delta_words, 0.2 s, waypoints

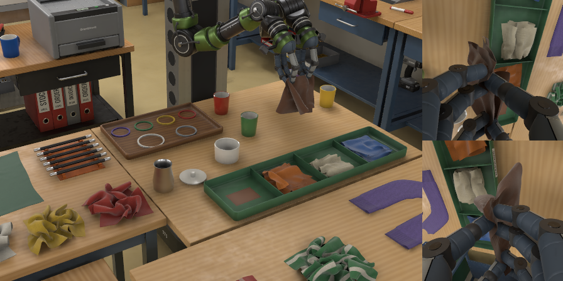R 267 743 1676, 25 94 -26, -46 34 82, 0, tips 0 -6 145, 12 9 145, -12 7 147. L 330 744 1715, 11 94 -32, 49 -34 -80, 0, tips 0 0 144, 12 -14 144, -12 -10 149. Base. Camera 1003, 1 50 86, 100 -1 0

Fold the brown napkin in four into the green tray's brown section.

R right 1 away 1 tipaway 0t500518491i500490496m500483492 L right 1 away 1t500487493i500501499m500521491 B500478500
